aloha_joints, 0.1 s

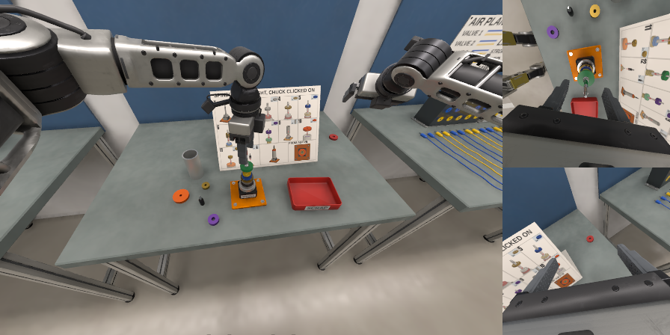R joints 87 58 -80 96 47 -70 -120, 616 -349 286, 73 -22 -64, -30 -96 0, 110. L joints 103 11 -105 79 105 -81 140, 479 13 202, 0 0 -100, 97 -25 0, 62. Torso joints 484. Base. Head 0 46. Camera 121 0 509, 70 0 -72, 0 -100 0
[1.799, 0.198, -1.825, 1.373, 1.834, -1.417, 2.446, 0.56, 1.516, 1.004, -1.392, 1.673, 0.819, -1.215, -2.087, 1.00, 0.484, 0.000, 0.000, 0.000, -0.001, 0.802]

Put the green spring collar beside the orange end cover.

[1.755, 0.192, -1.871, 1.377, 1.806, -1.353, 2.458, 0.56, 1.515, 1.005, -1.392, 1.673, 0.819, -1.215, -2.086, 1.00, 0.485, 0.000, 0.000, 0.000, -0.002, 0.801]
